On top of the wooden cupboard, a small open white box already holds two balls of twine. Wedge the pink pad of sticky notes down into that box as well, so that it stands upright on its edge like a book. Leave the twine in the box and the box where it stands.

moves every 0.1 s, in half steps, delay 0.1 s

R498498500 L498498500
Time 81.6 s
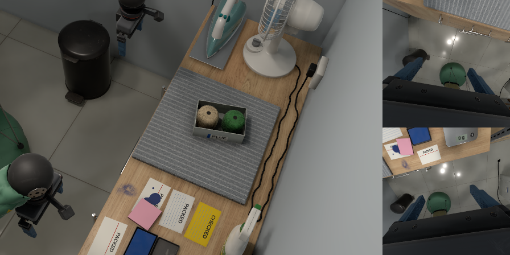C559 R450785349500600499464499407110e344781308 L494809503498600500463499407110e459805613

L501502485499498502500e511492485
R499496502 L505512462499494504500e521474478
L511518436498484509500e534460461
L516524414495476514500e541454447
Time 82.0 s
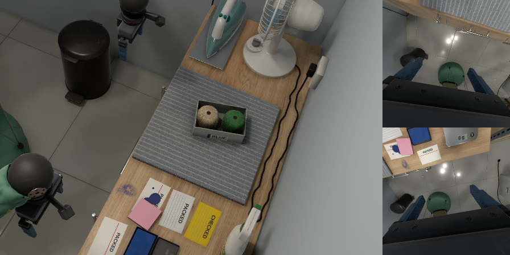C559 R450785349500600499464499407110e344781308 L494811498496600499466498406110e461803612

R498498499 L520522403494472516500e544448436
L519518401494470518500e541466424
L520514396492470518500e536496413
R497496503 L520516396492470518497
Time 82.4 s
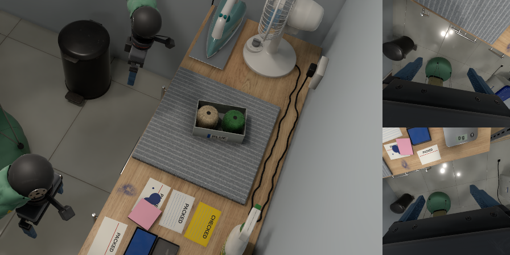C559 R450785348500600499464499407110e344781308 L499816478484599494487492401110e469793600

L523516400494472516500
L523516398494472516500
L522516396494472516500
L521514398492472516500
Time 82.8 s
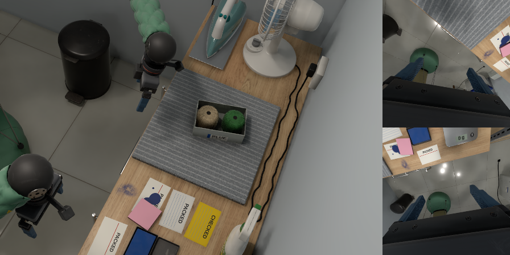C559 R450785348500600499464499407110e343781308 L504820456474595486509488401107e475796581

L521514398492472516500
L522514396494470516500e508520399
L522516396494470516500e505518400
L521518398492470518497e501520401
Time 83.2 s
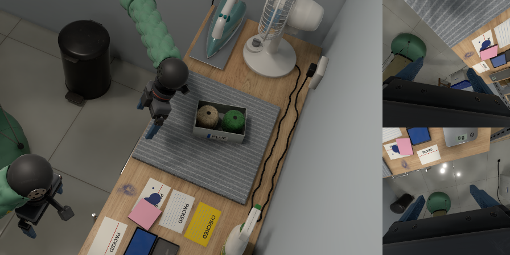C559 R450785348500600499464499407110e343781308 L508824434466591476531486406107e477801562

L520522403492470518500
L520524403492470518500
L518526405492468516500
L517532409494468518500
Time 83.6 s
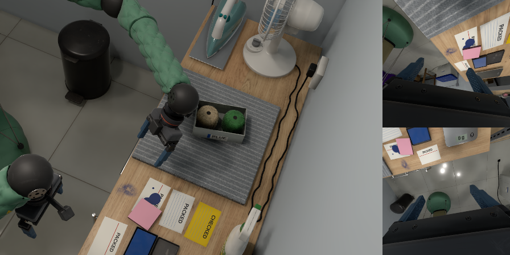C559 R450785348500600499464499407110e343781308 L513829413460584464552488415104e477805544

L515538416494468518500
L512542421492468518500
L510548432492468518503
L506552441492468518500e478534444
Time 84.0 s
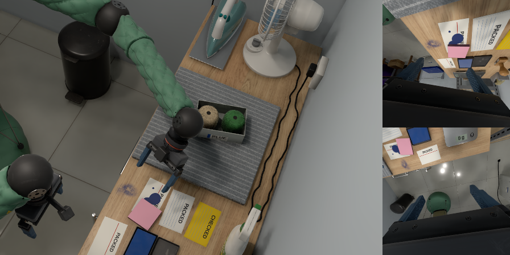C559 R450785348500600499464499407110e344781308 L516838395459577451571494430104e474811530

L502554450494472516500
L496556460495476512494
L495550472496484507500
L496538484497492503493
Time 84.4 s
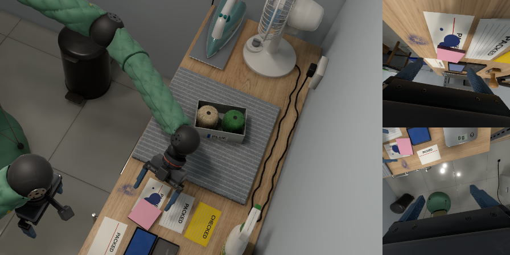C559 R450785348500600499464499407110e344781308 L516850384461570441583500445106e470818523

L496524493
L496512499
hold
L499498504
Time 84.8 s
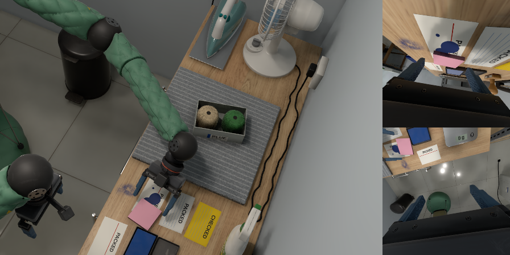C559 R450785348500600499464499407110e344781308 L515855382461570439584500446100e468821521

hold
hold
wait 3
L497494505
L497492505
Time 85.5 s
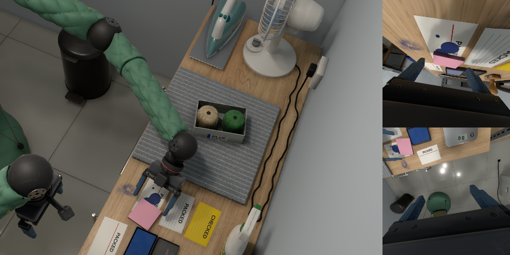C559 R450785348500600499464499407110e344781308 L515855383461570439584500446100e468822521

hold
hold
hold
L499498502
L500502500
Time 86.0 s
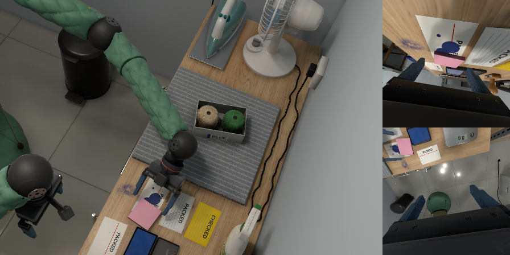C559 R450785348500600499464499407110e344781308 L515855383461570439584500446100e468822522

L500504500
L500506500
L500506502500500500492
L500506500
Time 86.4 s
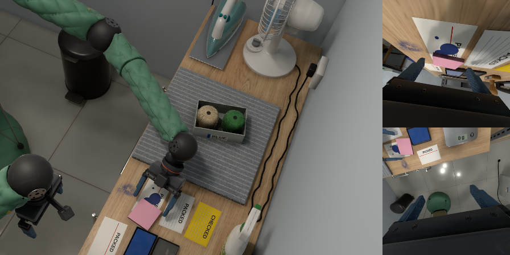C559 R450785348500600499464499407110e344781308 L515856382461570440584500446100e467822521

L500506502
L500508502
L499508502
L498508500
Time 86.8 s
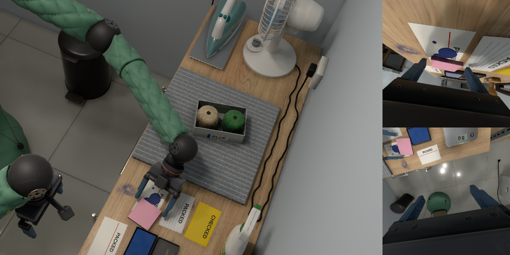C559 R450785348500600499464499407110e344781308 L516859382461570440584500446092e467823520

L499506502
L499508502
L499508504
L497496503
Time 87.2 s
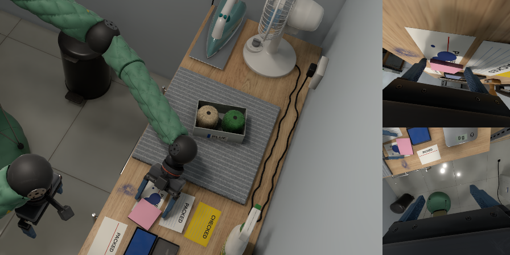C559 R450785348500600499464499407110e344781308 L516860382461569439584500446092e466823520

hold
hold
hold
L499496502
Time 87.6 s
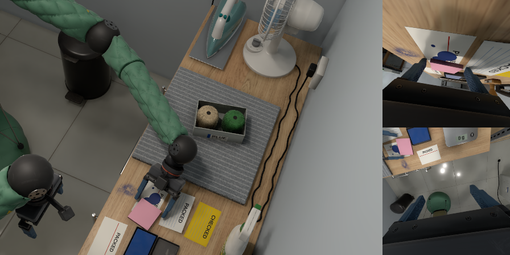C559 R450786348500600499464499407110e344781308 L516860382461570439584500446092e466824520

hold
L499496502500500500468
hold
hold
hold
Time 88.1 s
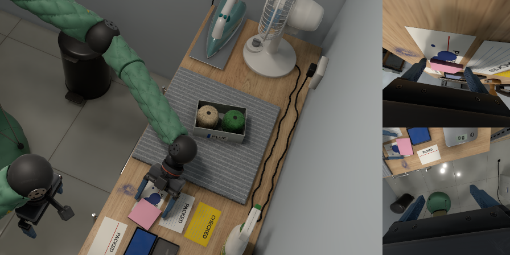C559 R450785348500600499464499407110e344781308 L516860382461570439584500446086e466823520

hold
hold
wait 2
L499470504
L502442508503502495500
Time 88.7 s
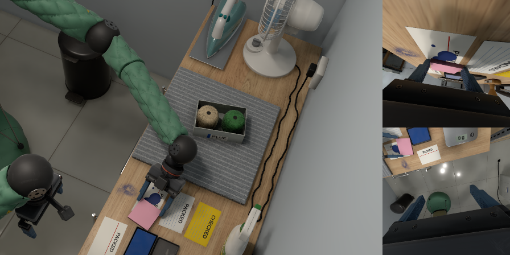C559 R450785348500600499464499407110e344781308 L516860382461570440584500446075e466823520

L508422517507508486500
L512416526511514477500
L521418534514518472500
L526424541513518470500e526426498
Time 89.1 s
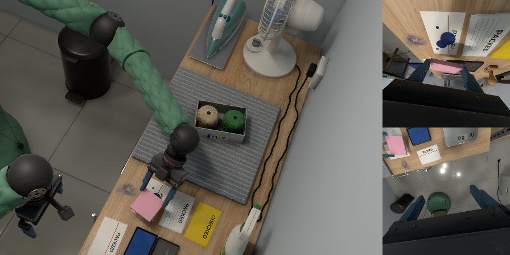C559 R450785348500600499464499407110e344781308 L518844386466577446580493440075e470816522

L532432548513518470500
L534440554513518470500
L536446557515518470500
L540452562515516470500
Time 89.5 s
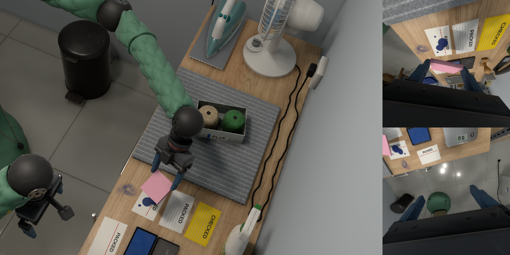C559 R450785348500600499464499407110e344781308 L525831396478588458569483429075e476801527

L543458566513516470500
L546462571513518470500
L549468573516518471500e510458522
L549468575515518470500e509460529
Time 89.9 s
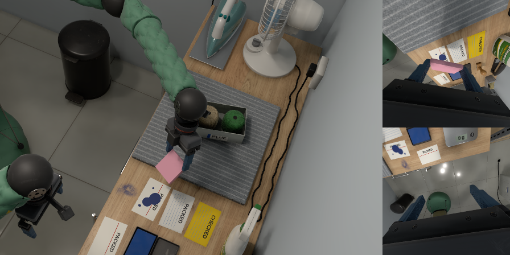C559 R450785348500600499464499407110e344781308 L535823409494595470554477419075e479792535

L549476575513518470500e508468531
L551480576513516470500
L551482576513516470500
L551484574513518470500
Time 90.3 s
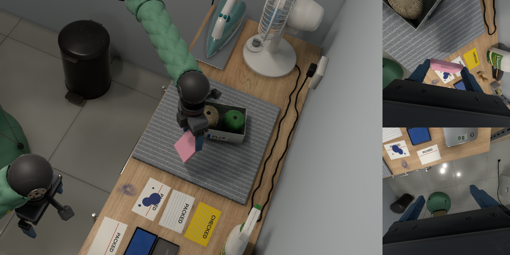C559 R450785348500600499464499407110e343781308 L546819425512597479539476411075e481784545

L548488571513518470500
L545490567515516470500e500486533
L545492565515516470500e500482533
L544490563513518470500
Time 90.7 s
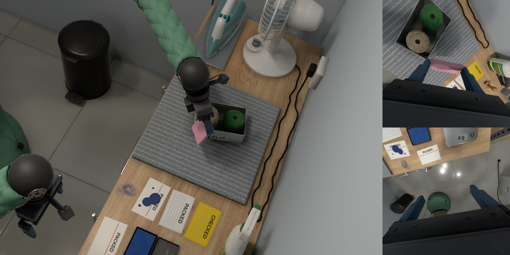C559 R450785348500600499464499407110e343781308 L556817439532594487522479405075e481781556

L539494560513518470500
L538498555513518470500
L534498547513518470500
L531500542513516470500
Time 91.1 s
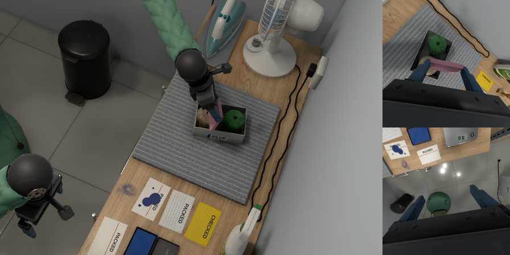C559 R450785348500600499464499407110e343781308 L565816450550586490505486401075e480778567

L525500535513516470500e498500517
L519502528512514474500e496500517
L513500519509512479500
L507500513507508486500
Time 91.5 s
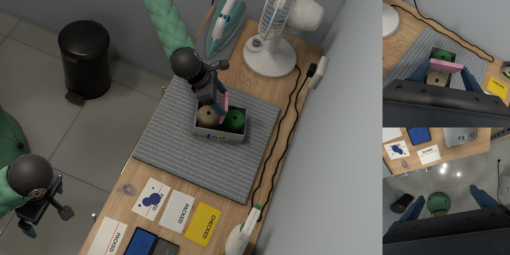C559 R450785348500600499464499407110e343781308 L570817457565576491492496400075e479777575

L504502509504506491500
hold
L501498504500500498500
hold
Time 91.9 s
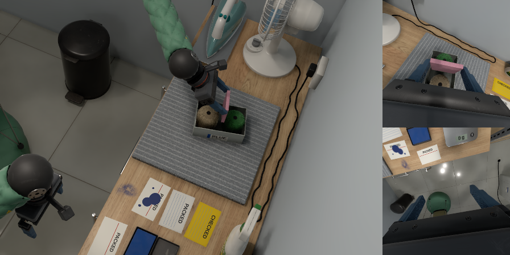C559 R450785348500600499464499407110e343781308 L572817458569572491488499401075e479777577

hold
L497508503500502500500
L495524505
L495544505
L499556502e500530484
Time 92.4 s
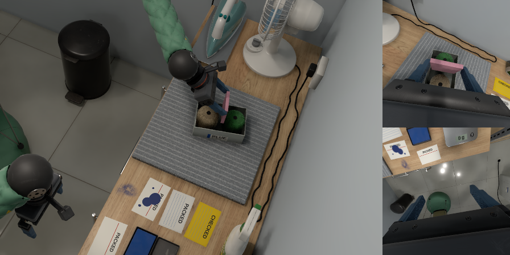C559 R450785348500600499464499407110e343781308 L571820458569572491488499401075e479779578

L499564502e501532479
L499558502e500532482
L499550502e500530482
L499540502
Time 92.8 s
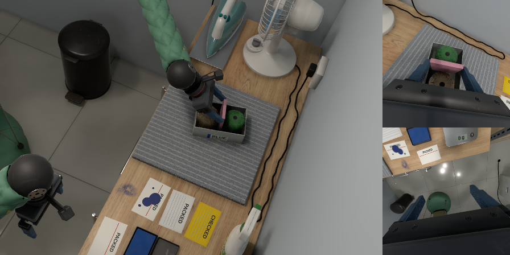C559 R450785348500600499464499407110e343781308 L571833458569572491488499401075e478784577

L499524502
L497516503
L497508503
hold
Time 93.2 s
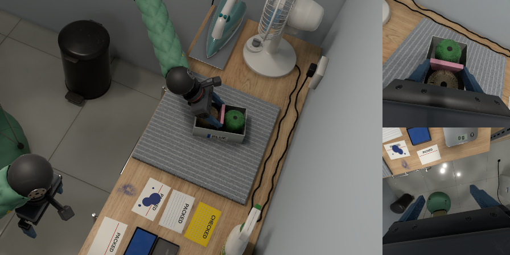C559 R450785348500600499464499407110e343781308 L571840458569572491488499401075e478787577

hold
L500496502500500500514
L500496502500500500505
hold
hold
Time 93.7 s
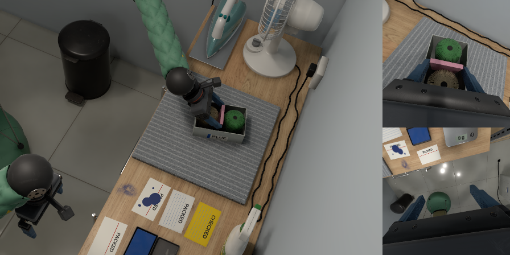C559 R450785348500600499464499407110e343781308 L571840458569572491488499401089e478787576

hold
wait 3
L497494503
L492484502
L488470503
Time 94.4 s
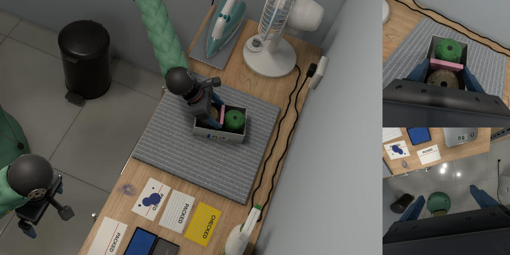C559 R450785348500600499464499407110e343781308 L571840458569572491488499401080e478787576

L483450504
L475432506500500500510e502478501
L470424505e503468503
L473422507500500500520
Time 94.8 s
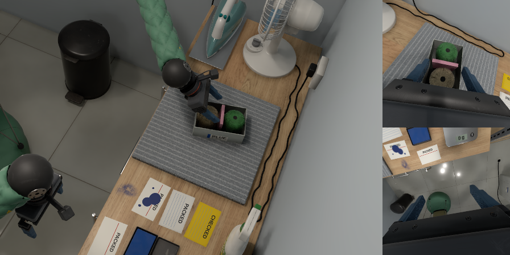C559 R450785348500600499464499407110e343781308 L567829459569572491488499401080e478784579

L477434506
L480446503
L486464503
L493474504
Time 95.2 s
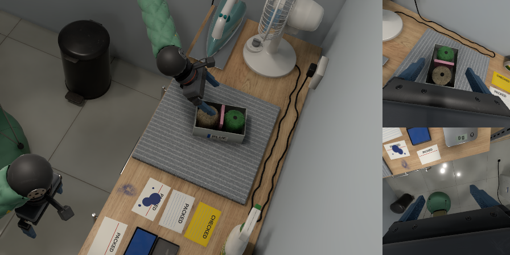C559 R450785348500600499464499407110e343781308 L562816459569572491487499401100e478778582

L497486503
hold
hold
hold
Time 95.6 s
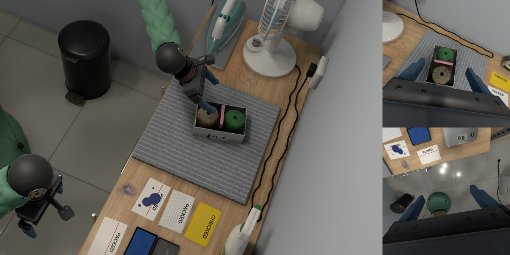C559 R450785348500600499464499407110e343781308 L562814459569572491488499401100e478777582

hold
hold
hold
hold
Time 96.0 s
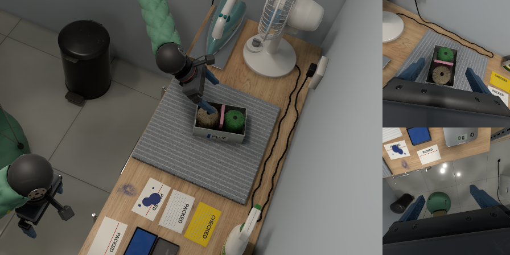C559 R450785348500600499464499407110e343781308 L562814459569572491488499401100e478777582

hold
hold
hold
hold
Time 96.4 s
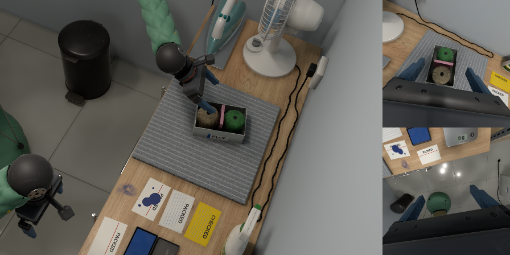C559 R450785348500600499464499407110e343781308 L562814459569572491488499401100e478777582

done
